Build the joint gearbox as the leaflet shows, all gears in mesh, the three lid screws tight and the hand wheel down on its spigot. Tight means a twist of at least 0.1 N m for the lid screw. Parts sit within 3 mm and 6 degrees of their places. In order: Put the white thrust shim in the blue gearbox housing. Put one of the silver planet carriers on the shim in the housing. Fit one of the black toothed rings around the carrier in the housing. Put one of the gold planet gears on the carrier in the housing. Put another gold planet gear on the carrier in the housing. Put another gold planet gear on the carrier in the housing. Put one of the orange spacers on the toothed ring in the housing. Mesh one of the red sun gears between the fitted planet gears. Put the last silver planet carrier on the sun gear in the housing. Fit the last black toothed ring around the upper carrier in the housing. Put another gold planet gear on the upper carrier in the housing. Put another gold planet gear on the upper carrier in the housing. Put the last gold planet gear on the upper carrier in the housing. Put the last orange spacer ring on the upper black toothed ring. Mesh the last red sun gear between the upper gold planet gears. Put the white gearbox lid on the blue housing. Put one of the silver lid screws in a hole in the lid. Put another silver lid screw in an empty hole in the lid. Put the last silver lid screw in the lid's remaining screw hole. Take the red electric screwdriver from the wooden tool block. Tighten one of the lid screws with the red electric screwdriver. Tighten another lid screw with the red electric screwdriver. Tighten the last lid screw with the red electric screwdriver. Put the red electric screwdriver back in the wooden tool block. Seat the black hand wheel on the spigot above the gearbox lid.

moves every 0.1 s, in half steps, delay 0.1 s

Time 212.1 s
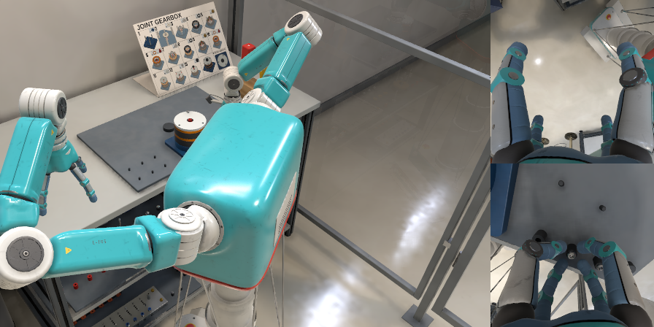C540 R506770618500600500590500544020t500483622i515500622m500517622r485500622e560667615 L415691446500600500533500594126t500573623i573500623m500427623r427500623e418670382

Rt500503499i496500498m500496498r504500498
Rt500502501i498500501m500499501r501500501
Rt500503501i498500502m500498502r502500502
Rt500503501i499500502m500499502r501500502
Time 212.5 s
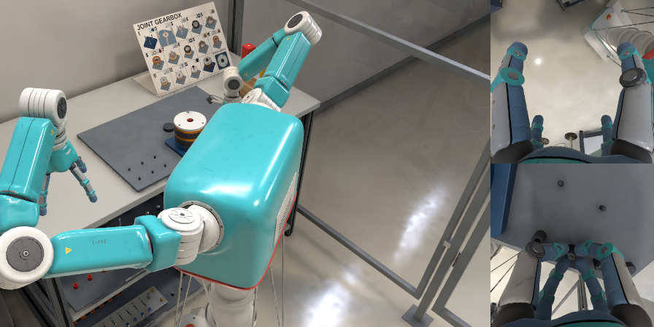C540 R506770618500600500590500544017t500485623i514500623m500515623r486500623e560667615 L415691446500600500533500594126t500573623i573500623m500427623r427500623e418670382

Rt500505500i496500500m500496500r504500500
Rt500505500i495500500m500494500r499500500
Rt500500499
Rt500504498i495500497m500496498r507500497
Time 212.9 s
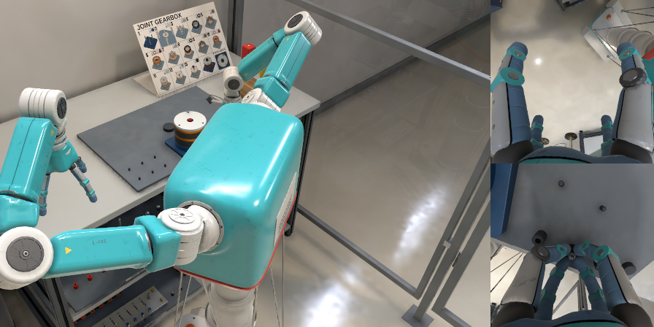C540 R506770618500600500590500544011t500488624i511500624m500512624r486500624e560667615 L415691446500600500533500594126t500573623i573500623m500427623r427500623e418670382

Rt500505497i493500496m500494496r510500496
Rt500505498i495500497m500496497r508500497
Rt500503498i496500498m500497498r506500498
R500496500t500503498i496500497
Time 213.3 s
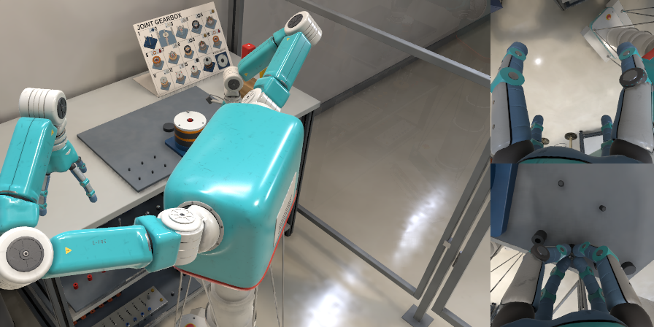C540 R506770618500600500590500544009t500489623i510500623m500511623r488500623e560667615 L415691446500600500533500594126t500573623i573500623m500427623r427500623e418670382

R500494500t500504498i495500497m500496498r506500497
R500492500t500503499m500497498
R500490500i497500498
R502488501i497500499
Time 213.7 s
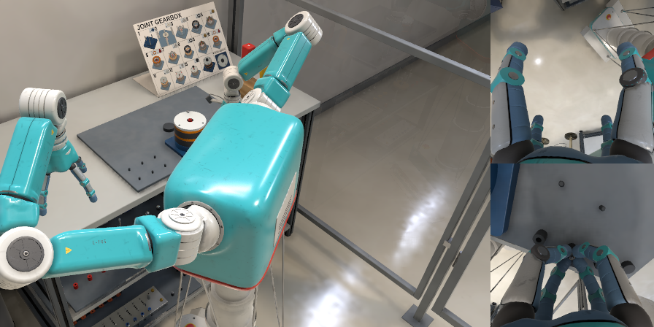C540 R506769618500600500590500544008t500490623i509500622m500511622r489500623e560667614 L415691446500600500533500594126t500573623i573500623m500427623r427500623e418671382

Rr504500498
hold
R500496500
hold
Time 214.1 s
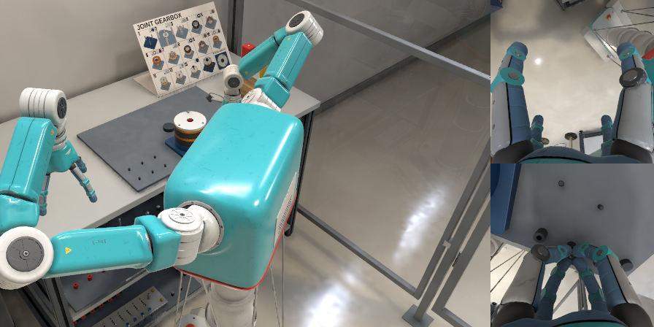C540 R506768618500600500590500544008t500490623i510500623m500511622r489500623e561667614 L415691446500600500533500594126t500573623i573500623m500427623r427500623e418670382

hold
R501496498
R501488498
R500462500
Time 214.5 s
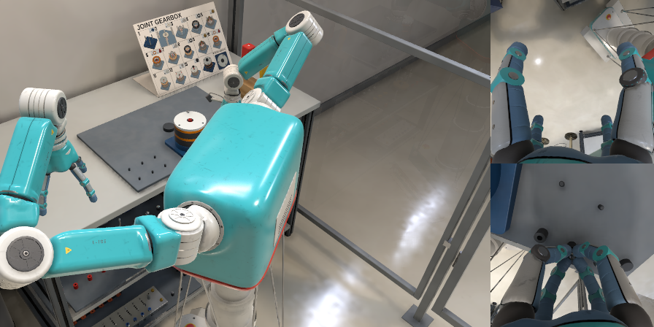C540 R506767618500600500590500544008t500490623i510500623m500511622r489500623e561666613 L415691446500600500533500594126t500573623i573500623m500427623r427500623e418670382

R501436498e529484472
R500420496m499498499
R499414497
R500412500499502497500
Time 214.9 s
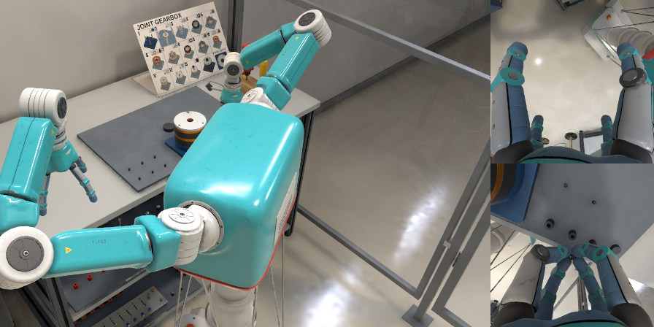C540 R506751617500600500590500544008t500490623i510500623m500511622r489500623e568662606 L415691446500600500533500594126t500573623i573500623m500427623r427500623e418670382

R496416498
R477428487t500503498i495499497r506499497
R457444473m499497498
R437468461i496499498m499498499r505499498 L500498500
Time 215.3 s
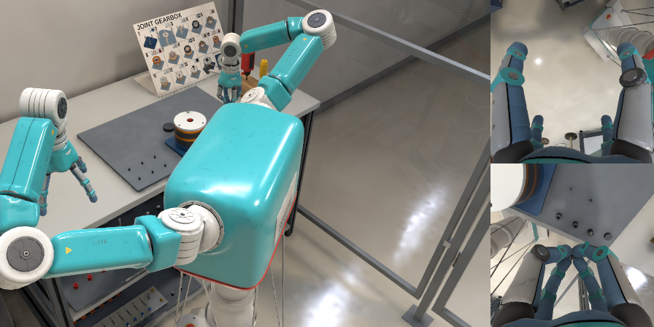C540 R501736614501600500590499543007t500490622i509500622m500511622r489500622e569661605 L415691446500600500533500594126t500573623i573500623m500427623r427500623e418670382

R421488452t500502499m499498499
R415498446m499498499
R416498445i497500498m499498499
R415498446m499498499
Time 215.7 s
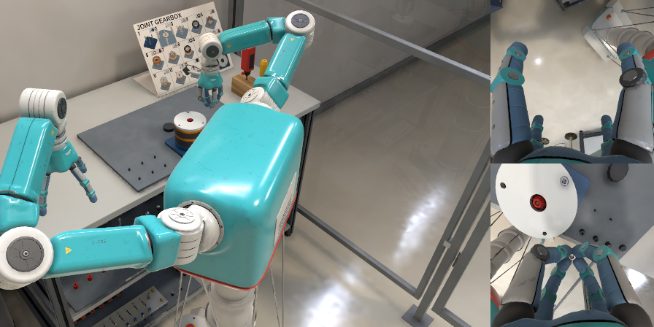C540 R482734603501600500590499543008t500490622i510500622m500511622r489500623e552671620 L415691446500600500533500594126t500573623i573500623m500427623r427500623e418670382

R414498448
R421502452e385562536
R431510459e402546520
R456518472
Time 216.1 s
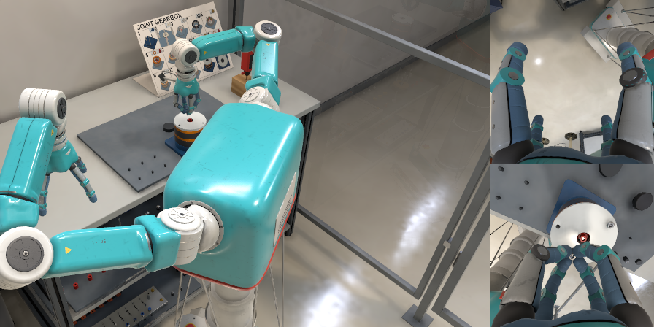C540 R465736592501600500590499543008t500490622i510500622m500511622r489500623e527685629 L415691446500600500533500594126t500573623i573500623m500427623r427500623e418671382

R480526486
R495522496
R500512500
R500506500
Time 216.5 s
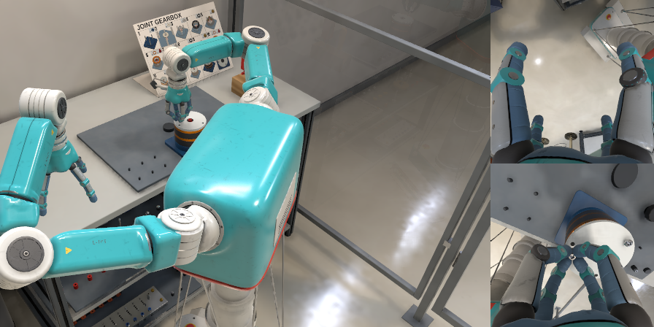C540 R462741591501600500590499543008t500490622i510500622m500511622r489500623e522688630 L415691446500600500533500594126t500573623i573500623m500427623r427500623e418671382

R502504501
hold
hold
hold
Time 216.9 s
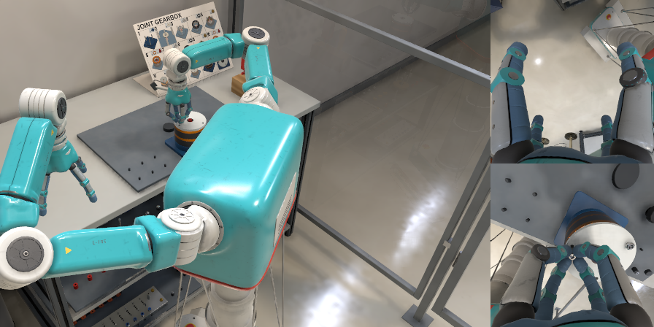C540 R462742591501600500590499543008t500490622i510500622m500511622r489500623e523689630 L415691446500600500533500594126t500573623i573500623m500427623r427500623e418671382

R500498500
R498500499
R498502499
R498504499
R500504500
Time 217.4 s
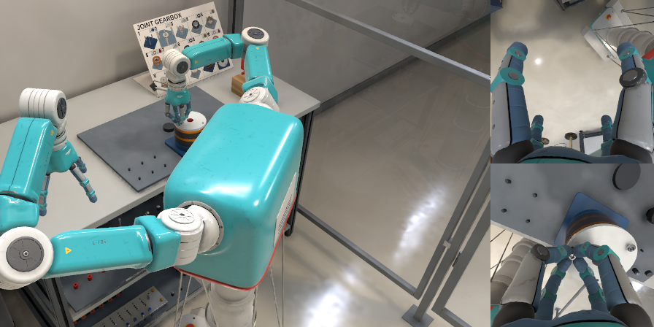C540 R461743591501600500590499543008t500490622i510500622m500511622r489500623e522689630 L415691446500600500533500594126t500573623i573500623m500427623r427500623e418671382

R502504501
R503504499
R503504499
R501504498
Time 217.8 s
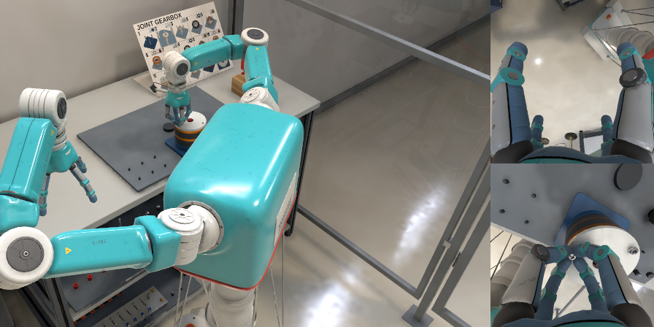C540 R461745591501600500590499543008t500490622i510500622m500511622r489500623e522690630 L415691446500600500533500594126t500573623i573500623m500427623r427500623e418671382

hold
R500500500
hold
hold
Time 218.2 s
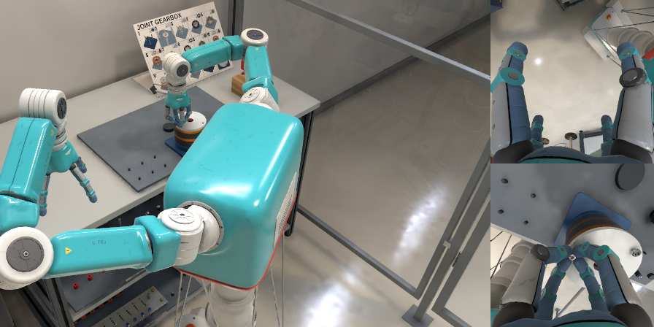C540 R461745591501600500590499543008t500490622i510500622m500511622r489500623e522690630 L415691446500600500533500594126t500573623i573500623m500427623r427500623e418671382

R500496500501500503500t500501500i497500499m499497499r505500497
Rm499496499r506500497
Rt500502499i496500498m499495498
Ri497500498m499496498r505500497
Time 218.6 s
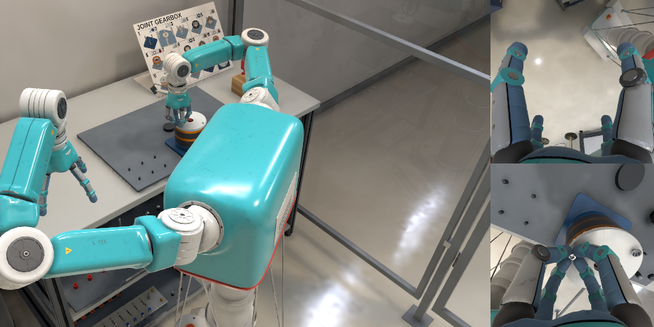C540 R461745591500600500590500543008t500490622i510500622m500512622r489500623e522690630 L415691446500600500533500594126t500573623i573500623m500427623r427500623e418671382

Rt500500499i499500499m500499499r502500499
Rt500499500i501500500m500501500r499500500
Rt500497500i503500500m500503500r498500500
Rt500496500i504500500m500504500r496500500
Rt500496500i504500500m500504500r496500500
Rm500502500
Rt500498501i503500501
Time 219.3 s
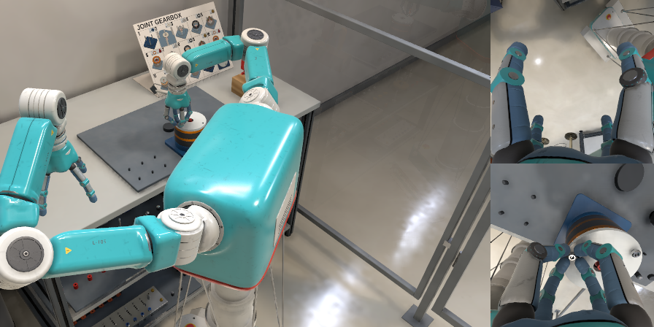C540 R461745591500600500590500543016t500486622i513500622m500515622r485500623e522690630 L415691446500600500533500594126t500573623i573500623m500427623r427500623e418671382

R503492499t500494501i506500501m500505500r495500500
R511468505t500491501i509500501m500508501r492500500
R524446514i508500501
R553458529
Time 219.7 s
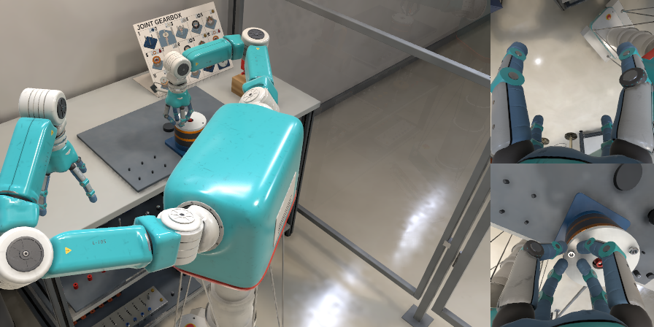C540 R463741592500600500590500543028t500479623i520500623m500520623r480500623e526687630 L415691446500600500533500594126t500573623i573500623m500427623r427500623e418671382

R576482545
R585494554
R586496556
R584494557
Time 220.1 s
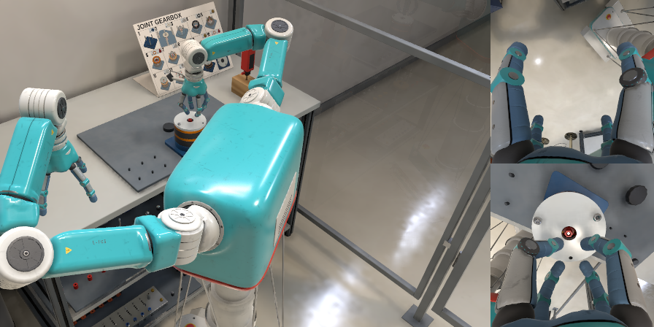C540 R479738602500600500590500543033t500476623i523500623m500523623r477500623e550672621 L415691446500600500533500594126t500573623i573500623m500427623r427500623e418671382

R584494557e586442430
R586496556
R587496554
R587498554
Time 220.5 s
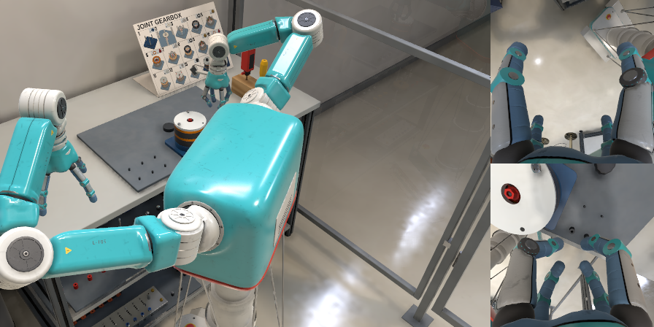C540 R497737615500600500590500543034t500476623i523500623m500523623r477500623e568661605 L415691446500600500533500594126t500573623i573500623m500427623r427500623e418671382

R583504553
R561526540
R536548522
R515560510
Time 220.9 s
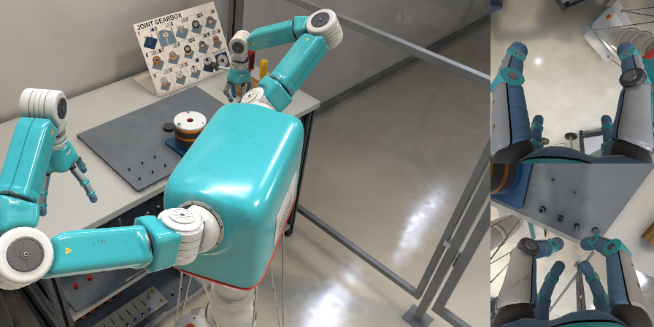C540 R513742624500600500590500543034t500476623i523500623m500523623r476500623e573658598 L415691446500600500533500594126t500573623i573500623m500427623r427500623e418671382

R505564504
R500564500
R498560499
R500548500
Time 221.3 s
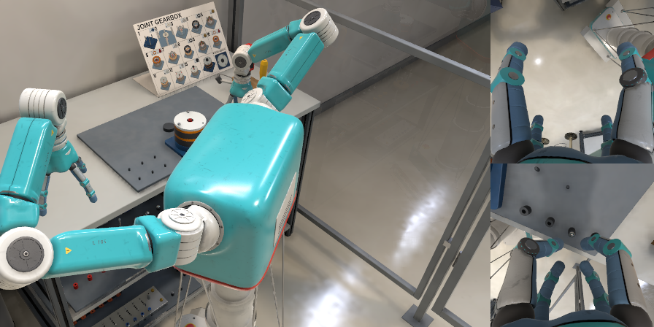C540 R514757625500600500590500543034t500476623i523500623m500523623r476500623e568660605 L415691446500600500533500594126t500573623i573500623m500427623r427500623e418671382

R502534501
R502518501e497512512
R500508500
R502504501
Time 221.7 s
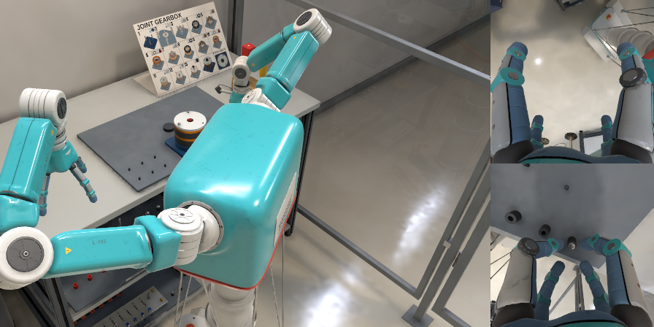C540 R514764626500600500590500543034t500476623i523500623m500523623r476500623e566663608 L415691446500600500533500594126t500573623i573500623m500427623r427500623e418671382

R503504499
R501502498
hold
hold
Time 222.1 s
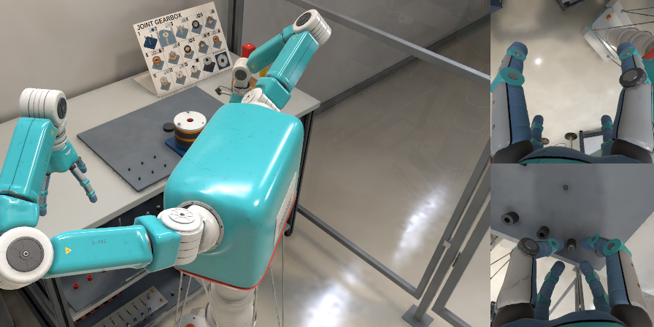C540 R514765625500600500590500543034t500476623i523500623m500523623r476500623e565663609 L415691446500600500533500594126t500573623i573500623m500427623r427500623e418671382

R502496501
hold
R500498500t500504500i496500500m500496500r503500500
R503510499t500505500i495500500m500495500r504500500
R503518499t500505500i495500500m500495500
R503516499t500503500i496500500m500496500r504500500
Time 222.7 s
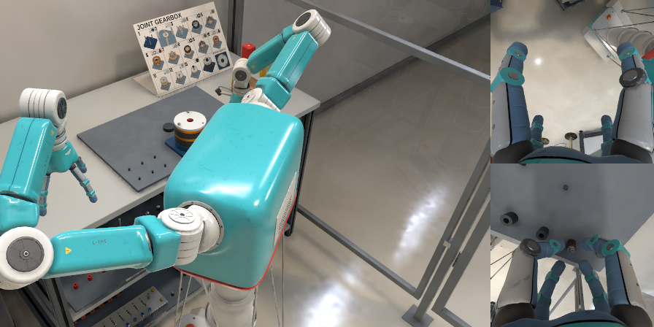C540 R514767626500600500590500543027t500480623i520500623m500520623r479500623e564664610 L415691446500600500533500594126t500573623i573500623m500427623r427500623e418671382

R500510500t500503499i495500498m500495498r504500499
R500506500t500505498i493500497m500493497r506500498
R500504500t500501500i500500501m500499500r501500500
Rt500499501i502500501m500502501r500500501
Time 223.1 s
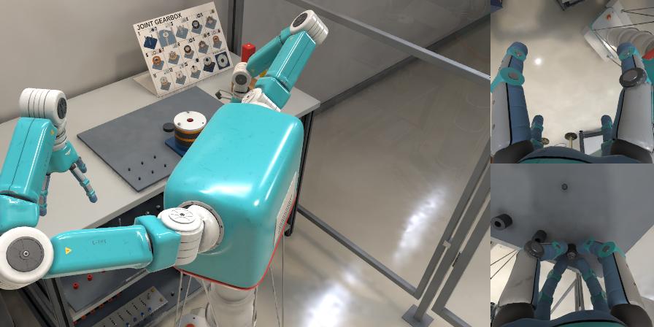C540 R514770626500600500590500543016t500485622i514500622m500514622r484500622e563665611 L415691446500600500533500594126t500573623i573500623m500427623r427500623e418671382

hold
Rt500503501i496500501m500498501r502500501
Rt500505500i495500500m500496500r504500500
Rt500505500i495500500m500495500r505500500
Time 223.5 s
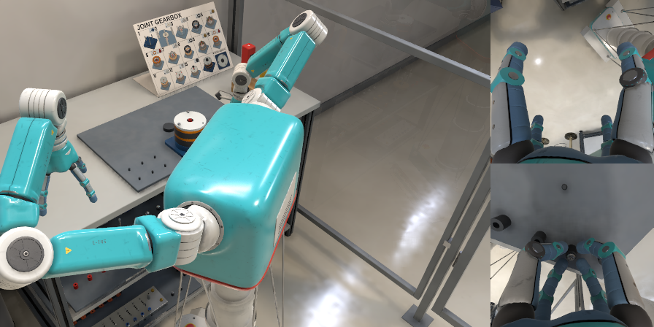C540 R514770626500600500590500543018t500485623i515500624m500516623r484500623e563665611 L415691446500600500533500594126t500573623i573500623m500427623r427500623e418671382

Rt500506500i494500500m500495500r505500500
Rt500501500i496500500m500495500r501500500
Rt500504497i495500497m500496497r505500497
R501496498t500505497i495500496m500494496r507500496
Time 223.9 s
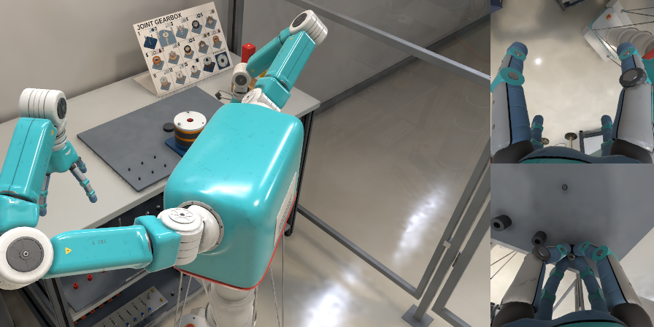C540 R514770626500600500590500543011t500488624i510500624m500512624r486500624e563665611 L415691446500600500533500594126t500573623i573500623m500427623r427500623e418671382

R501494498t500504497i496500497m500496497r506500497
R503490499t500503498i497500498m500497498r505500498
R503488499r504500498
R501488498
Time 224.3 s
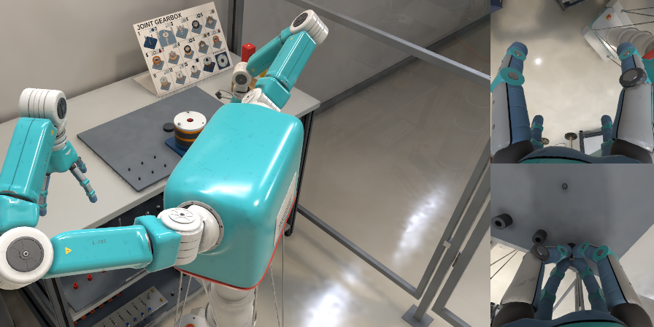C540 R514769625500600500590500543008t500489622i509500622m500511622r488500622e564664610 L415691446500600500533500594126t500573623i573500623m500427623r427500623e418671382

hold
hold
hold
R502496501
R502488501
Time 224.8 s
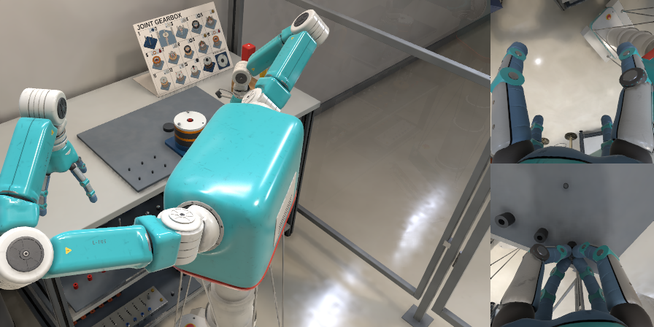C540 R514768625500600500590500543008t500490622i509500622m500511622r488500622e564664610 L415691446500600500533500594126t500573623i573500623m500427623r427500623e418671382

R500462500
R500434500
R503418499
R504412497498498499500e534484456
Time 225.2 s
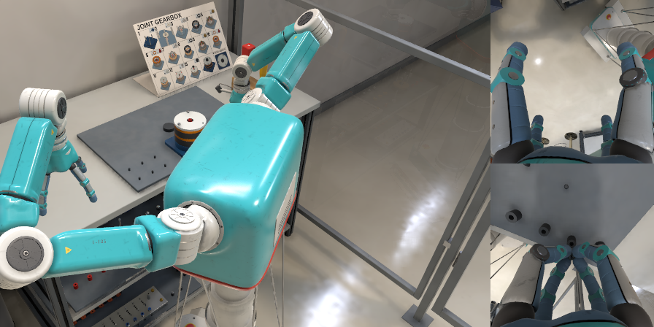C540 R514758625500600500590500543008t500490622i509500622m500511622r488500622e569660603 L415691446500600500533500594126t500573623i573500623m500427623r427500623e418671382

R504412497e532490460
R498414495m500497499r504500498e527492466
R476428480t500503499i497500498m500496498
R453448460r505500498
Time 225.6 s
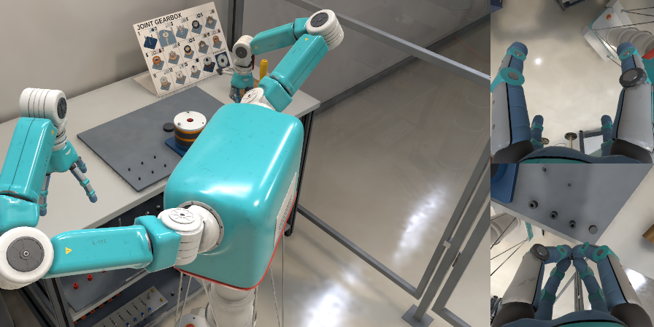C540 R514739624500600500590500544008t500490622i509500622m500511622r488500622e574658597 L415691446500600500533500594126t500573623i573500623m500427623r427500623e418671382

R433470444t500502499i498500499m500497499r503500498
R426488436m500498499
R426496432r503500499
R426498432
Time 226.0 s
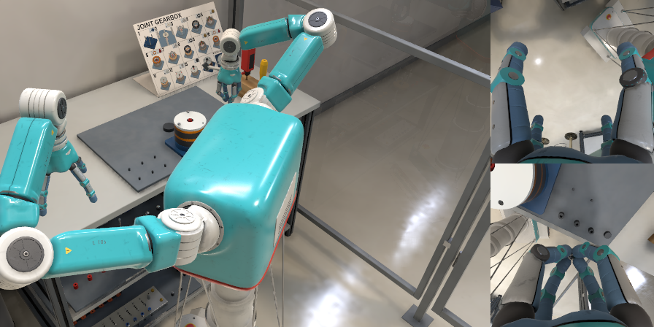C540 R499734611501600500590499544008t500490622i510500622m500510622r488500622e566661606 L415691446500600500533500594126t500573623i573500623m500427623r427500623e418671382

R427500434
R433506440
R456520457
R478530476
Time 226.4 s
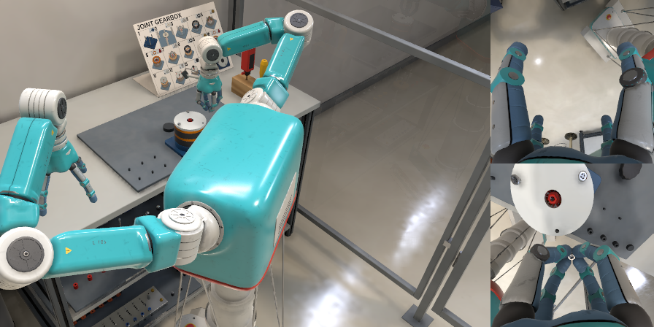C540 R484736598501600500590500544008t500490622i510500622m500511622r488500622e550672621 L415691446500600500533500594126t500573623i573500623m500427623r427500623e418671382

R494524490
R499512497
R500506500
R500504500
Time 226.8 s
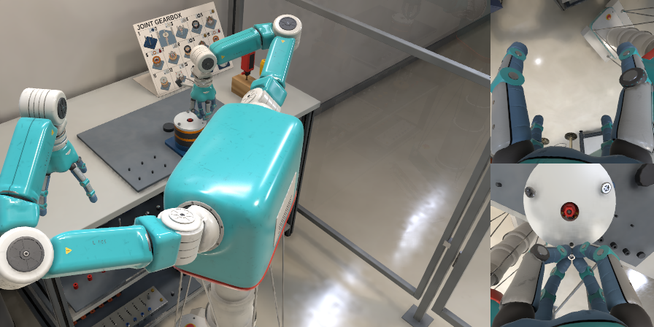C540 R482741596501600500590500544008t500490622i510500622m500511622r488500622e547674623 L415691446500600500533500594126t500573623i573500623m500427623r427500623e418671382

R501502498
hold
hold
hold
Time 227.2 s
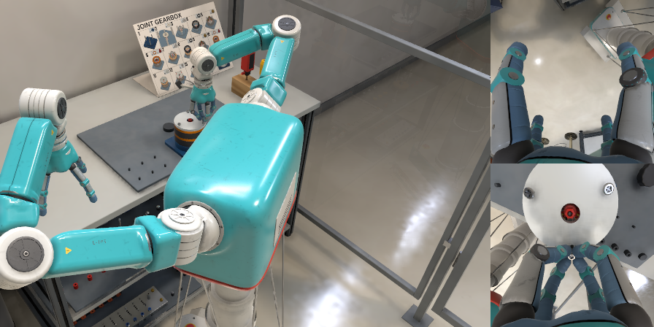C540 R482742596501600500590500544008t500490622i510500622m500511622r488500622e547675623 L415691446500600500533500594126t500573623i573500623m500427623r427500623e418671382

R500498500
R499500502
R499502502
R497504501
R500506500
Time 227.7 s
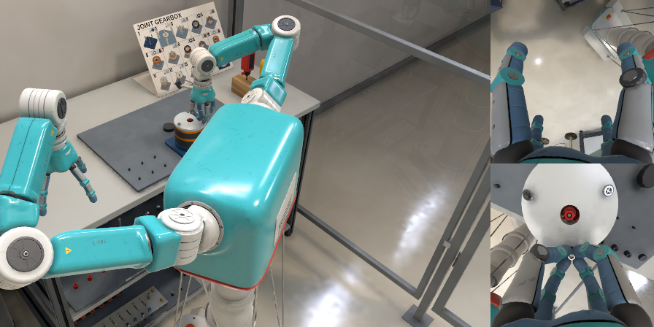C540 R481743596500600500590500544008t500490622i510500622m500511622r488500622e547676624 L415691446500600500533500594126t500573623i573500623m500427623r427500623e418671382

R500504500
R501502498502500501500
R501504498
R501504498
